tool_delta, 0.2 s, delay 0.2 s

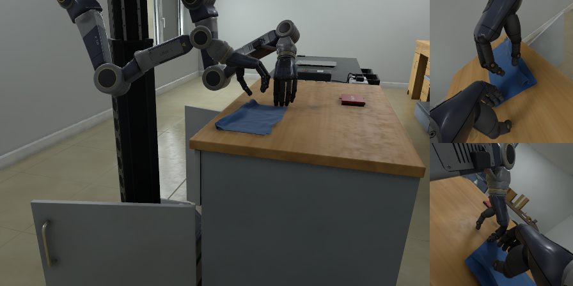R 132 239 1141, 32 95 0, 95 -32 1, 26, tips 15 26 125, 21 68 126, 4 67 126, -12 68 121, -28 70 109. L 216 285 1189, 1 100 3, 19 -3 98, 43, tips 15 -18 124, 21 -76 126, 4 -76 125, -12 -77 122, -28 -79 110. Camera 1151, 0 35 94, 100 -1 0

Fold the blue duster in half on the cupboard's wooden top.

R516487521497496510501t500500500i500501500m500500500r500500500l500499500 L500501503499500500501t500500500i499500499m500500501r500500500l500500500
